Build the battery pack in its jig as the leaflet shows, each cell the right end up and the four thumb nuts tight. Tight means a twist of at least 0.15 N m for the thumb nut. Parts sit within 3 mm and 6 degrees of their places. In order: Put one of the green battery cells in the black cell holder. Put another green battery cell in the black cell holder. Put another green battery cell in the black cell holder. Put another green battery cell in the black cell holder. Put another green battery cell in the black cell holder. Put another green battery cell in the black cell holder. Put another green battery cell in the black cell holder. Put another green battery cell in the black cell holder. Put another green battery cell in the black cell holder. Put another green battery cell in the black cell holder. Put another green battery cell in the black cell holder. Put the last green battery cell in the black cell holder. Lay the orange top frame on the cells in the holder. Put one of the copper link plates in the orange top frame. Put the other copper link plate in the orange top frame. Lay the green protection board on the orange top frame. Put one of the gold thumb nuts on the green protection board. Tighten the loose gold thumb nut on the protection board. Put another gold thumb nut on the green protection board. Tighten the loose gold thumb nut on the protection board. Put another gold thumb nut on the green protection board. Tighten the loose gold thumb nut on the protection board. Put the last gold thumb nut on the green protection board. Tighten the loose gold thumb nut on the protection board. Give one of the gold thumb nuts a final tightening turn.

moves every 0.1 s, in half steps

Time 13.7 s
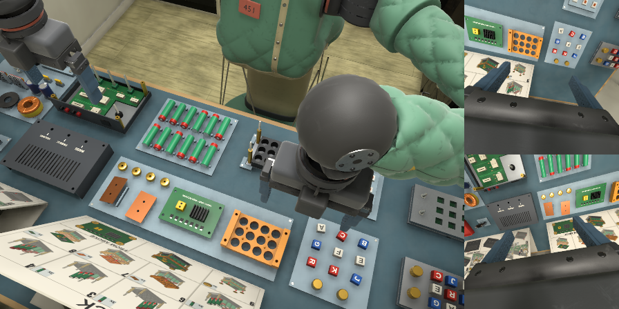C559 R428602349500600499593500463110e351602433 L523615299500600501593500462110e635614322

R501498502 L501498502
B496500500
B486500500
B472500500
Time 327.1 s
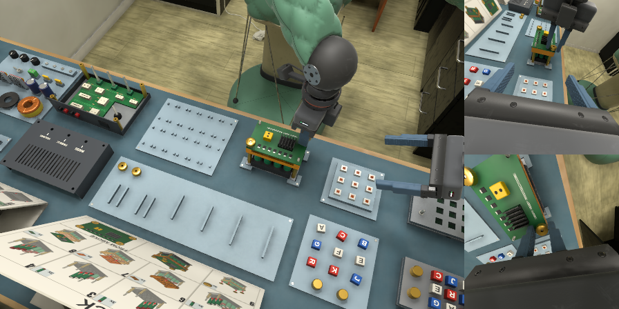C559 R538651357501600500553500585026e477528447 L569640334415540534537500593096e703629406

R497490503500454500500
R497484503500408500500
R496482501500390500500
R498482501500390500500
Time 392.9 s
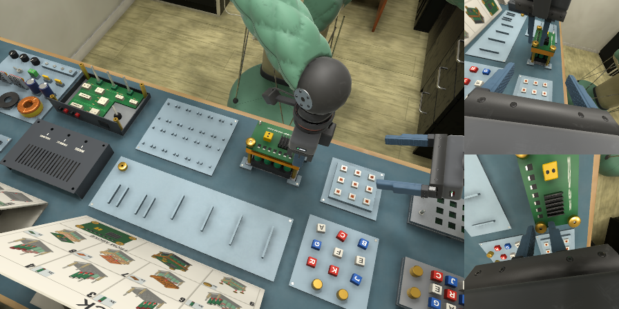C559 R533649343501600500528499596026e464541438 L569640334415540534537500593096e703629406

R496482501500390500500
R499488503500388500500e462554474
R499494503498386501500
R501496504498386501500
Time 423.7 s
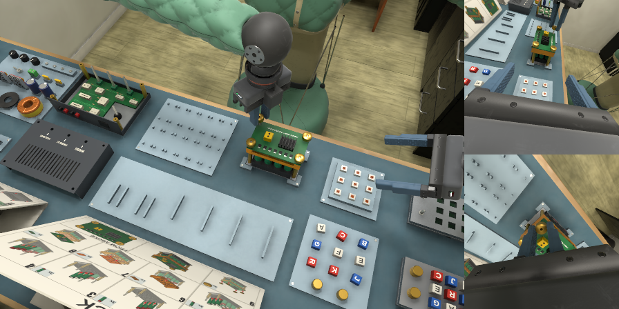C559 R512648367502600500581499559021e409588442 L569640334415540534537500593096e704628406

R503502501500500500500
hold
hold
R499498503
hold
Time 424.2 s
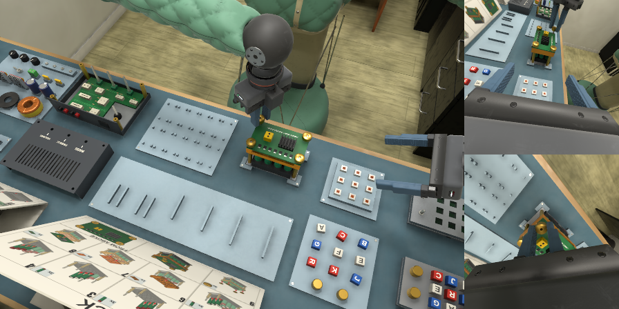C559 R513648367501600500581499559021e409589442 L569640334415540534537500593096e704628406

R499500503
R499502503
R500502504
R500502504
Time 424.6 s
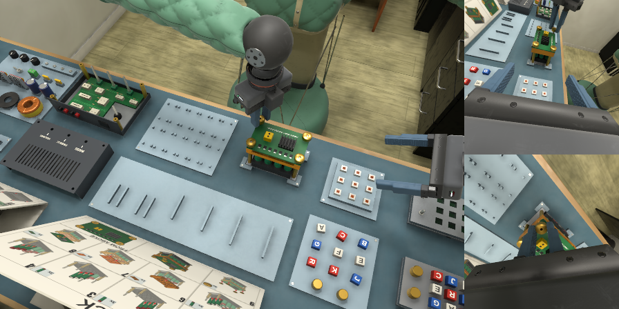C559 R513649367502600500581499559021e409589441 L569640334415540534537500593096e704628406

R499502503
hold
R499498503
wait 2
R499500503
R499502503
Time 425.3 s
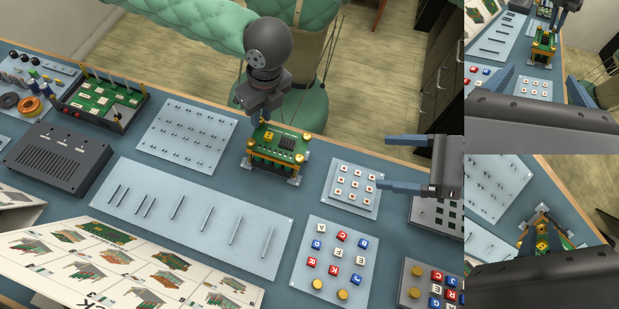C559 R513650367502600500581499559021e409589441 L569640334415540534537500593096e704629406

R498504501
R496502501
R496502501
hold
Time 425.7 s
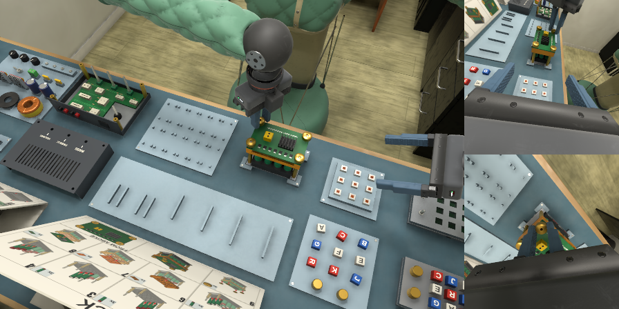C559 R513650367502600500581499559021e409590441 L569640334415540534537500593096e703628406

hold
R496502501500544500500
R496502501500590500500e511486496
R494502502501612502500
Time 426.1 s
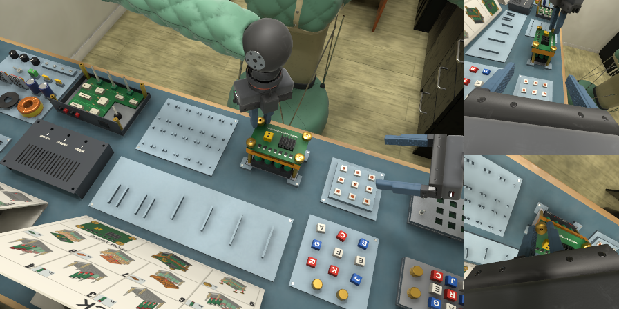C559 R513650367502600499597499523021e410588442 L569640334415540534537500593096e703629406

R494502502501614502500
R494502502500614500500e512480498
R494502502500614500500
R494502502500614500500e515476499
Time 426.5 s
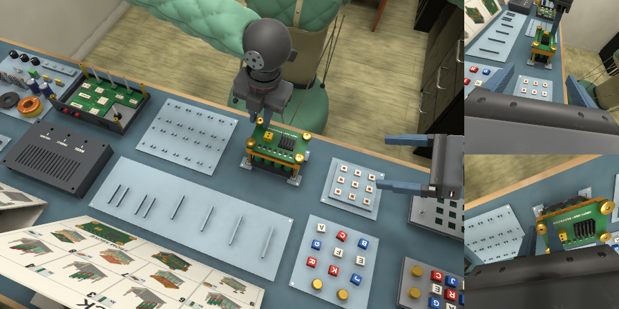C559 R512650367501600499583499445021e411582443 L569640334415540534537500593096e703629406

R494502502501614502500
R494502502501616502500e516472498
R494502502500614500500
R495502504500616500500e517470500
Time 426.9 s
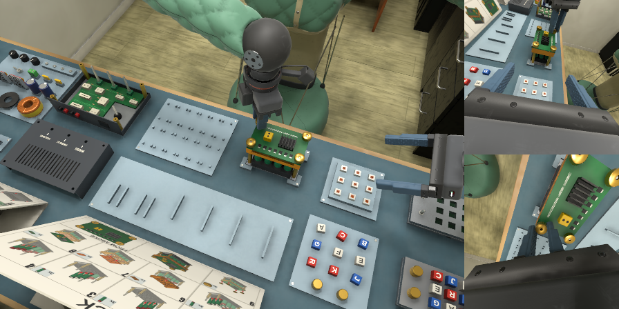C559 R511650367501600499518499402021e412575444 L569640334415540534537500593096e703629406

R495502504500614500500
R495502504501616502500
R495500504501616502500e527466498
R497500503501616502500
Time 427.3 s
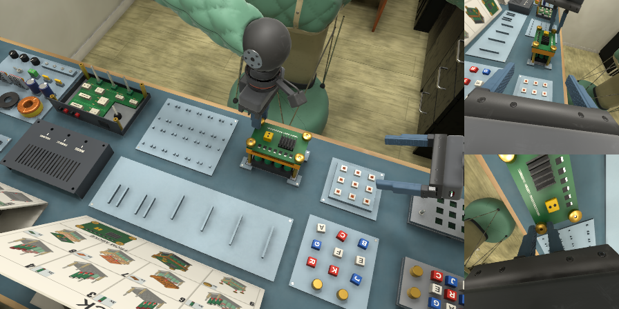C559 R512650368500600500440500420021e415568446 L569640334415540534537500593096e703629406

R497500503501616502500e532460499
R497502503500616500500
R497502503500614500500e535460497
R498500501501614502500
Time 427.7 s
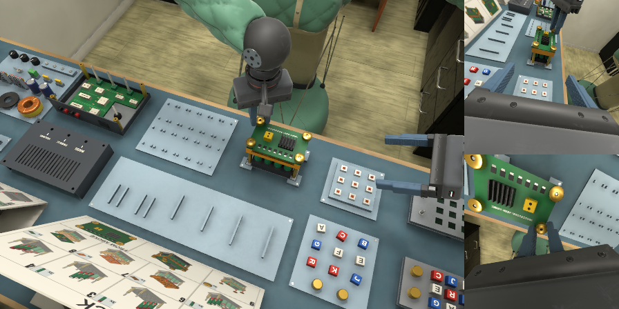C559 R512650368501600500401501488021e420558448 L569640334415540534537500593096e703629406

R498500501501614502500
R498500501500616500500e544460498
R498500501500614500500
R498500501501616502500
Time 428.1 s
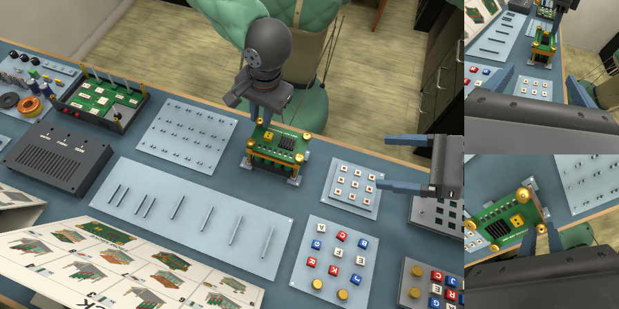C559 R513651368501600501424500565021e428548450 L569640334415540534537500593096e703629406

R498500501501614502500e557454498
R498500501500614500500
R498500501500614500500
R497500499501614502500
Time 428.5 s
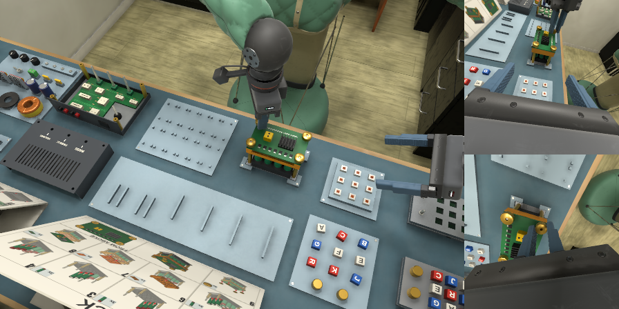C559 R513651368502600500495500600021e438537453 L569640334415540534537500593096e703629406

R497500499501614502500e579456500
R497500499501612502500
R497500499500608500500
R496500501498568501500
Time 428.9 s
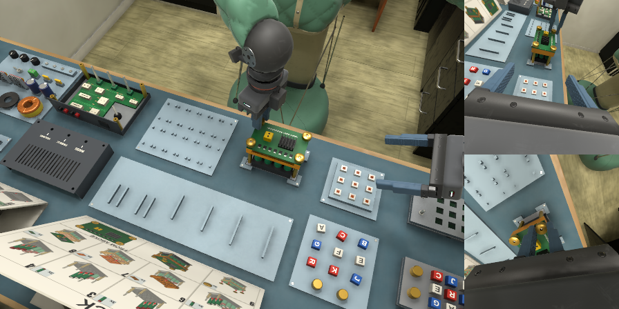C559 R513651367502600500565499576021e453526456 L569640334415540534537500593096e703629406

R496500501498528501500
hold
hold
R498500501500500500515
R498500501500500500506
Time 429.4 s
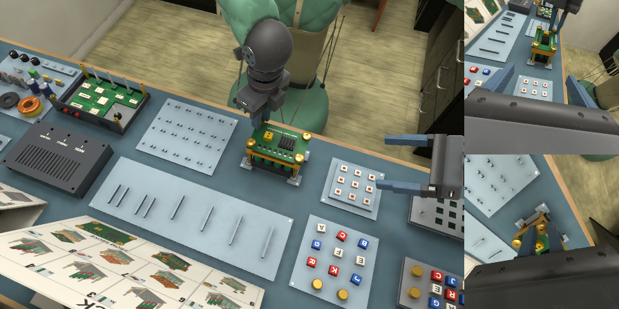C559 R513651367501600500570499572021e455524457 L569640334415540534537500593096e703629406

hold
hold
hold
hold
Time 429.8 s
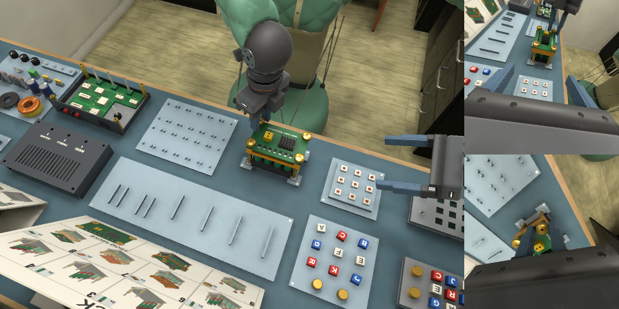C559 R513651366501600500570499572027e456524457 L569640334415540534537500593096e703629406

hold
R497496503500454500500
R497496503498408501500
R496498501498388501500
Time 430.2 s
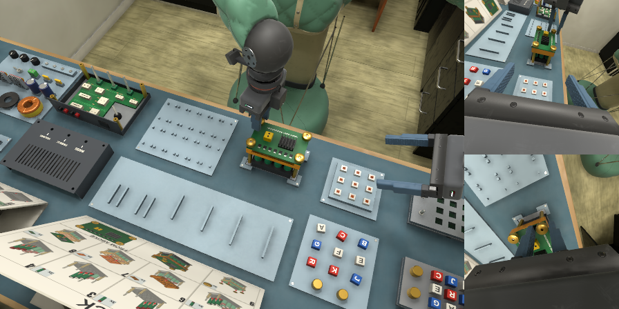C559 R513651367501600500544500590027e449528456 L569640334415540534537500593096e703629406

R497498503500388500500
R500498504500386500500
R500498504500388500500
R499498503500390500500
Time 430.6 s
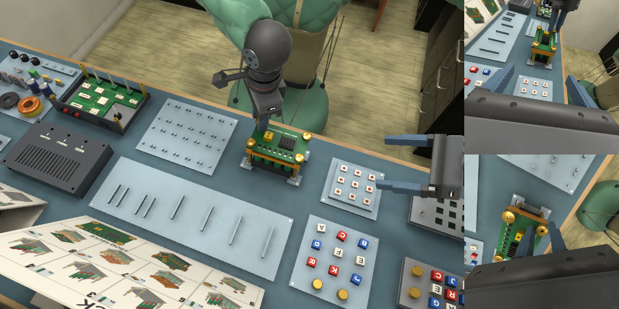C559 R513651367501600501464500593027e435540452 L569640334415540534537500593096e703629406

R499498503500390500500e459562475
R499498503498386501500
R501496504498386501500
R500498504500388500500
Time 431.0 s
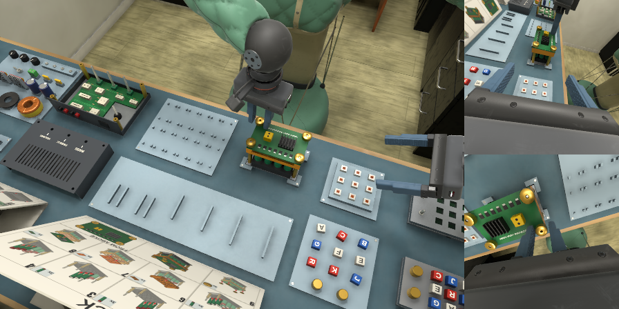C559 R512651368500600500408499538027e426551449 L569640334415540534537500593096e703629406

R499498503500388500500e473560478
R499498503500386500500
R499498503500388500500e480556480
R499500503500388500500
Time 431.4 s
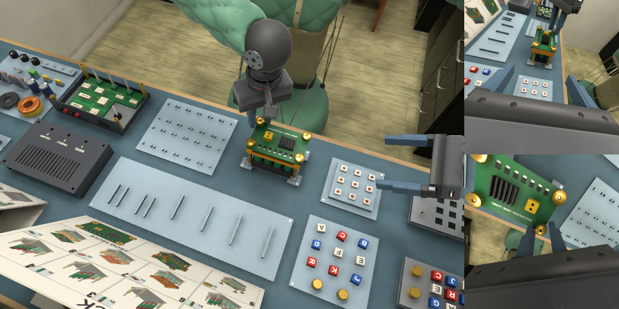C559 R512651368499600500409499459027e419561447 L569640334415540534537500593096e703629406

R501498502499388498500e484552480
R501496504499386498500
R499496503500386500500
R499498503500386500500e493550481
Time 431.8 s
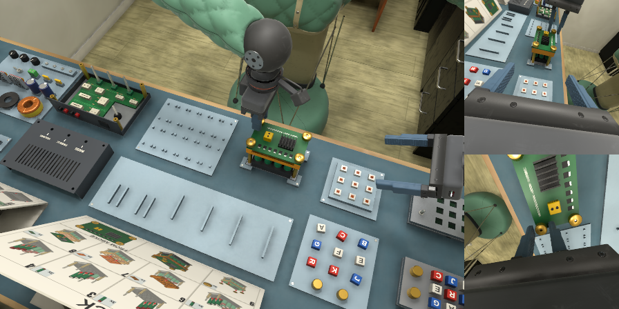C559 R512651368500600500468500405027e415570445 L569640334415540534537500593096e703629406

R501498502500390500500
R501498504498390501500
R499498503498386501500e494544485
R497498503500388500500
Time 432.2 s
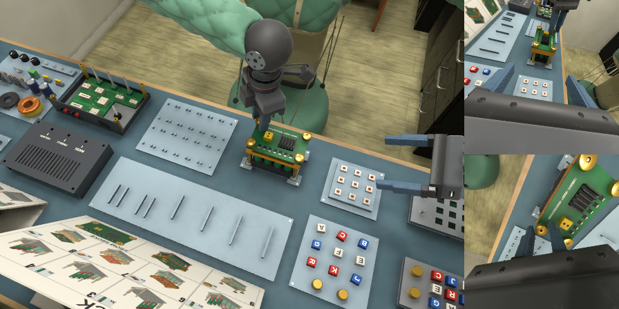C559 R512651367500600499546499411027e412578444 L569640334415540534537500593096e704629406

R499496503500388500500e499538485
R499498503500388500500
R499496503500388500500
R499500503500388500500e501538487
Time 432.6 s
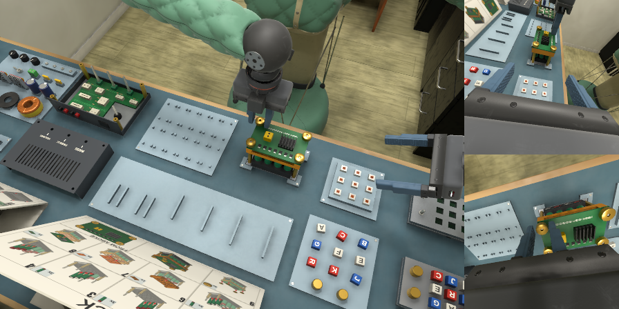C559 R512651367501600499596499472027e410585442 L569640334415540534537500593096e703629406

R499498503498386501500
R499498503498388501500
R499496503500396500500e503530486
R499498503500432500500
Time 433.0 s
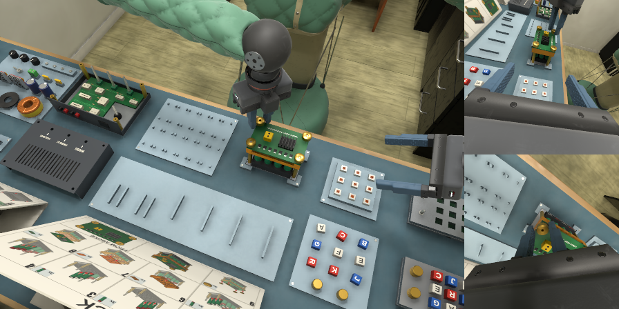C559 R512651367501600499587499549027e409590442 L569640334415540534537500593096e703629406

R501496502500472500500
hold
hold
R499498503500500500473
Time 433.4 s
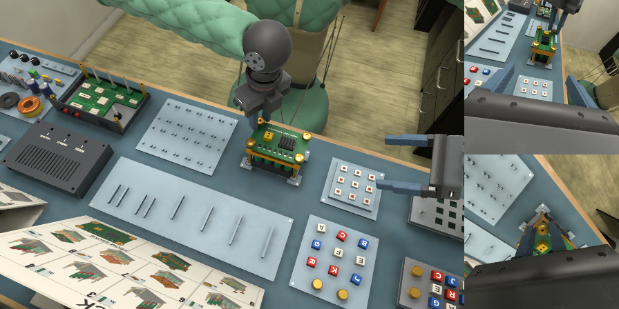C559 R512651367501600500581499559027e409591441 L569640334415540534537500593096e704629406

hold
hold
hold
R498496501498508501500
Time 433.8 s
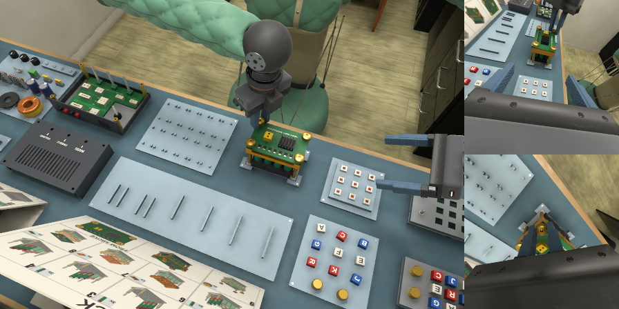C559 R513651367501600500580499559020e409591441 L569640334415540534537500593096e703629406

R498496501500546500500
R498496501500588500500e509486496
R498496501500610500500
R498496501500612500500
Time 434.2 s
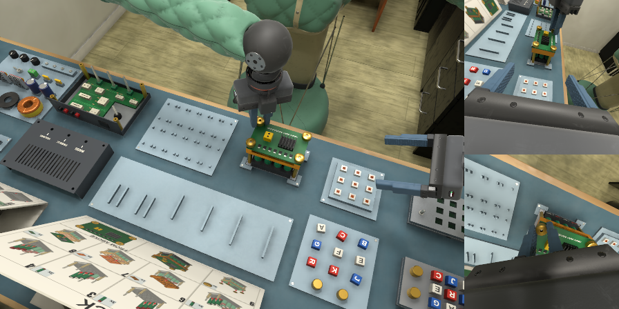C559 R512651367501600500599499513020e410588442 L569640334415540534537500593096e703629406

R498496501500616500500e512478498
R498496501500614500500
R498496501498614501500e515474499
R498496501498616501500
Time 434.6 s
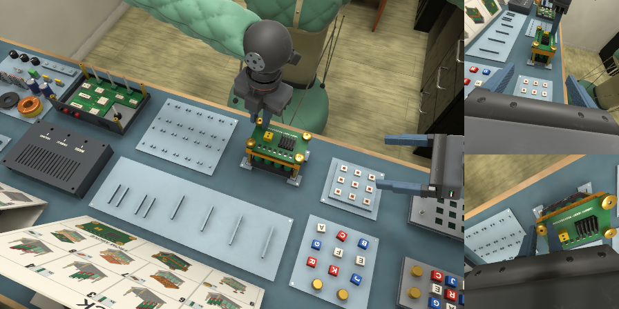C559 R512651367500600499577499437020e411582443 L569640334415540534537500593096e703629406

R498496501500614500500e516472498
R498494501500614500500
R498494501500614500500
R499496503500616500500e519468499
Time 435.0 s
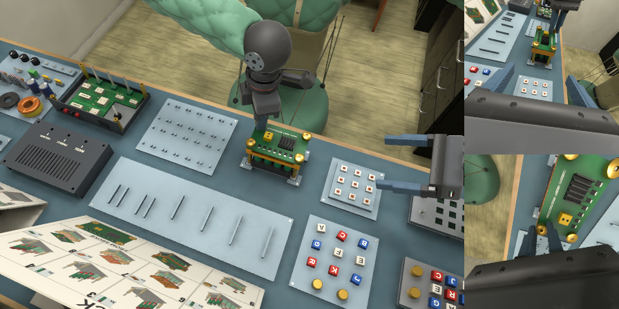C559 R512651367500600500506500400020e413575444 L569640334415540534537500593096e703629406

R499496503500614500500
R498496501500612500500
R498496501500614500500e525466499
R498496501500612500500
